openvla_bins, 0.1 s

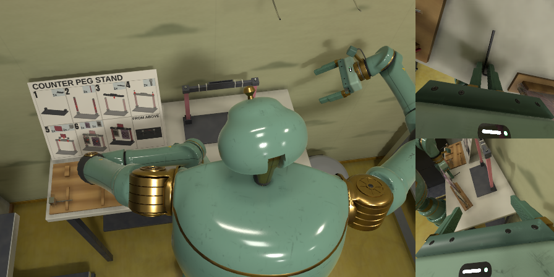R 378 -177 1268, -82 29 50, 1 -86 51, 110. L -43 148 1330, 4 49 87, 88 -44 21, 14. Base. Camera 1232, 0 -51 -86

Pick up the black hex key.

128 128 128 128 128 128 255 128 128 128 128 128 128 0 128 128 128
